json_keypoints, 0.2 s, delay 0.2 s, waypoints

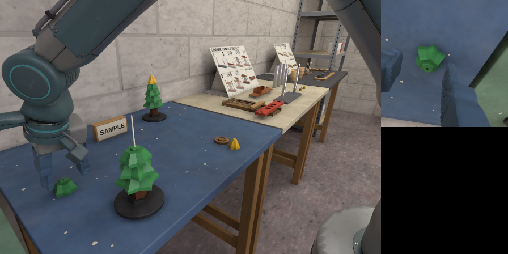R 544 432 845, 36 12 -93, -19 98 5, 56. Camera 66 435 1125, 73 -56 -38, -61 -79 1
{"arm": {"points": [501.3, 418.6, 956.4, 551.5, 395.2, 843.3, 536.7, 469.8, 846.9]}}

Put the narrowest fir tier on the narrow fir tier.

{"arm": {"points": [516.2, 418.8, 931.7, 566.6, 395.5, 818.8, 551.8, 470.1, 822.4]}}
